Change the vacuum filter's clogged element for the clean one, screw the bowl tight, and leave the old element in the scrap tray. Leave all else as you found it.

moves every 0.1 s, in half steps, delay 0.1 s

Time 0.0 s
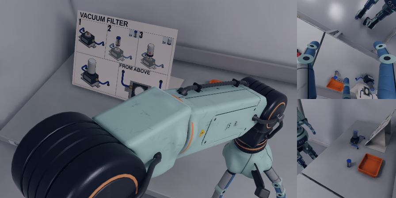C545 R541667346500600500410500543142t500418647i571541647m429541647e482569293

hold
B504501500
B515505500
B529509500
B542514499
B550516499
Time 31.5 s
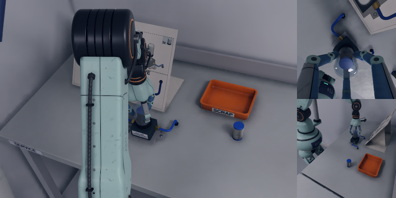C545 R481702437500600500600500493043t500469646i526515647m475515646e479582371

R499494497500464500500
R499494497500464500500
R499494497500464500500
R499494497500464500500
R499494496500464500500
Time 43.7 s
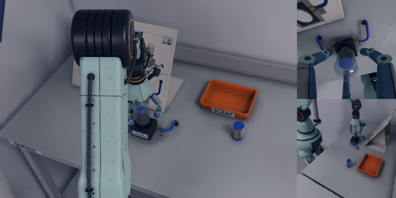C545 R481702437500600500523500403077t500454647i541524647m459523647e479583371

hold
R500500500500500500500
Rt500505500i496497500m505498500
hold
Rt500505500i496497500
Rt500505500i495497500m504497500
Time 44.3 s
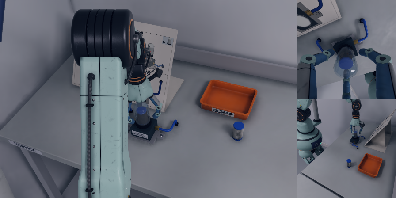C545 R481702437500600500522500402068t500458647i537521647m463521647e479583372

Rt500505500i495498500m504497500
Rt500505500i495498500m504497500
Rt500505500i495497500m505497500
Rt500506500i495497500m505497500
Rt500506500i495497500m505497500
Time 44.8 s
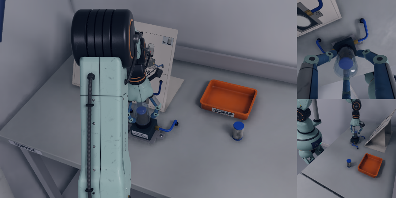C545 R481702437500600500522500402054t500466647i530518647m469518647e479583372

Rt500506500i495497500m505497500
R500500500t500500499i495497500m505497500
Ri495497500m502499500
Rt500507498i493496498m507496498
Rt500519494i481490491m519489491
Rt500528489i471484483m530483483
Rt500529488i469482481m532482481
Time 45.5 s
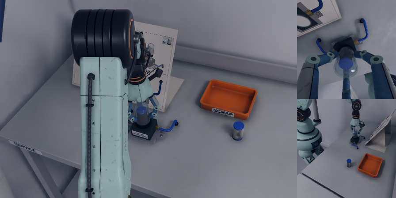C545 R481702437500600500522500402045t500469646i526515647m474515647e479583372

hold
Rt500527488
hold
Rm531481481
hold
R501498498500498500500
R501498498500484500500
R501498498500472500500
R501496498500466500500
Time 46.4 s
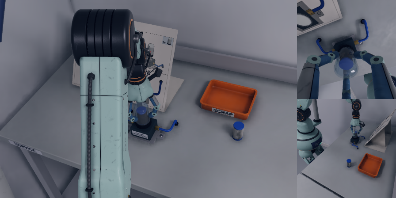C545 R481702437500600500530500404043t500470646i525515646m474515646e479583371

R501496498500464500500
R501498498500462500500
R501498498500462500500
R501496498500464500500
R501496498500464500500
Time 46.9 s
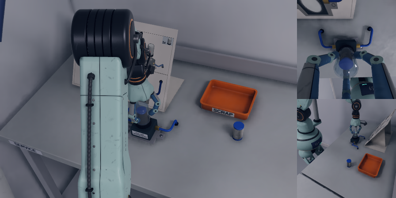C545 R481702437500600501560500420043t500470646i525515646m474515646e479582371

R501496498498464499500
R501496498498462499500
R499496497500464500500i470481481m531482482
R499496497500464500500
R499496497500464500500
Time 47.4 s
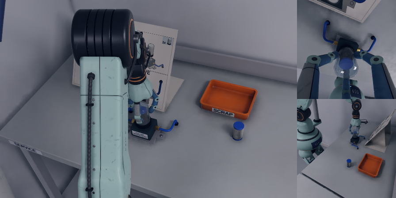C545 R481702437500600500583500444043t500470646i525515646m474515646e479583372

R499496497500462500500
R499496497500462500500
R501494498500464500500
R501494498500464500500
R499494497500464500500
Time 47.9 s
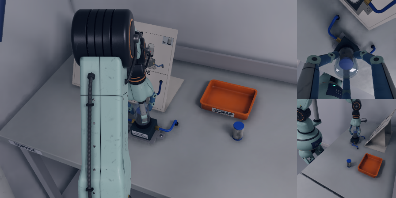C545 R481702438500600500597500475043t500470646i525515646m474515646e479583371

R499494496500462500500
R501494496500462500500
R501494496500464500500
R499492496500464500500
R501492496500464500500
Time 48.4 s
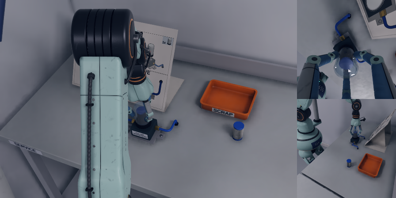C545 R481702437500600500600500510043t500470646i525515646m474515646e479582371

R501494496500464500500
R501492496500462500500
R502492494500462500500
R499492496500464500500
R499492496500466500500
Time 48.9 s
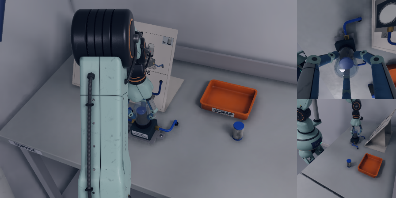C545 R481702437499600500590500543043t500470646i526515646m475515646e479582371

R501492496500478500500
Ri469480481m529480482
hold
hold
R501492496500486500500
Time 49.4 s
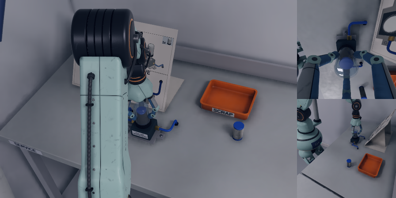C545 R481702437499600500584500554043t500470646i526515646m475515646e479582371

R501492496500470500500
R501492496500464500500
R501492496501464498500
R501492496501464498500
R503492497500462500500
